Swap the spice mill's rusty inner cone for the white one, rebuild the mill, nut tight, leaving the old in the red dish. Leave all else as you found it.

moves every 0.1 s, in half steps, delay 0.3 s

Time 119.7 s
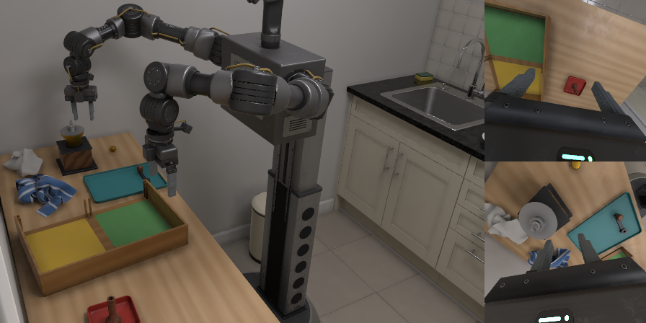C529 R354700672500600500600500509048e395612714 L449676524500600500552500415110e506599504

R612502453500480498500
R610508455500480498500e494494476
R608516457500482496500e490498466
R606534455500482496500e485506448
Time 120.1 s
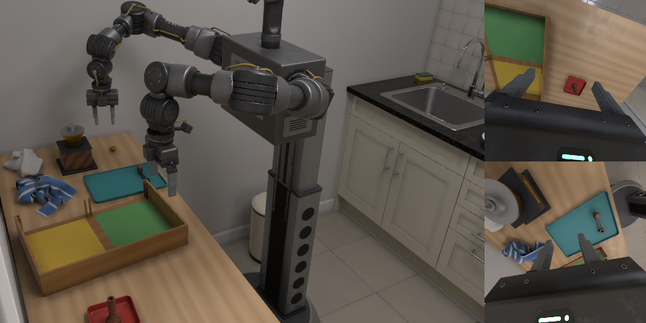C529 R376699664499600500598501522048e396611718 L449676524500600500552500415110e506599504

R598552455500482498500
R584574463500482498500
R568590471498482498500
R550604479498486498500
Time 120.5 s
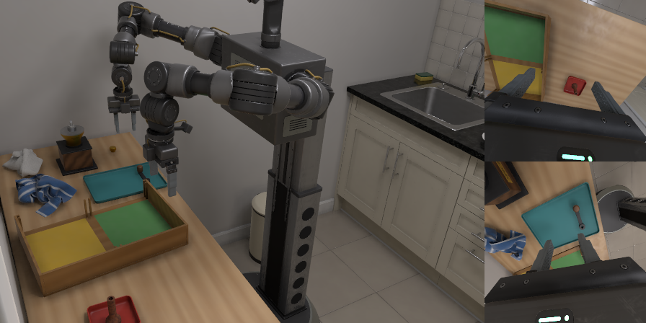C529 R397702655499600500594501534048e394611711 L449676524500600500552500415110e505599504

R532610488500488500500
R516608496500492500500e494578472
R508600502500494500500
R502572504
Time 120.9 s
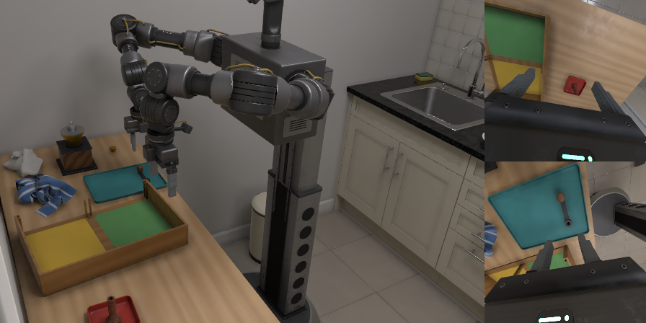C529 R411719649500600500589500545048e390622698 L449676524500600500552500415110e506599504

R502546502498498500500
R500522500
hold
hold
